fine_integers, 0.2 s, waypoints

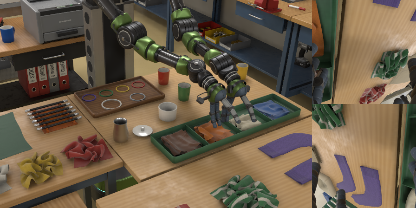R 857 27 139, 59 8 -81, -81 5 -58, 126, tips 0 -75 145, 12 74 146, -12 74 146. L 849 95 129, 46 -17 -87, 88 17 44, 126, tips 0 75 146, 12 -74 146, -12 -74 146. Base. Camera 1868 -915 1003, -74 45 -50, 52 86 1
85674,2722,13928,-18094,18532,-5097,12610,0,-7492,14548,1151,7421,14629,-1152,7388,14633,84887,9521,12907,17507,19901,2580,12610,0,7514,14571,1152,-7367,14635,-1152,-7417,14646,0,0,0

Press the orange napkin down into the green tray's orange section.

85660,2689,13927,-18098,18508,-5097,12610,0,-7488,14552,1151,7342,14641,-1151,7315,14709,84893,9530,12887,17509,19904,2580,12593,0,7560,14501,1152,-7379,14632,-1151,-7420,14647,1,3,-2
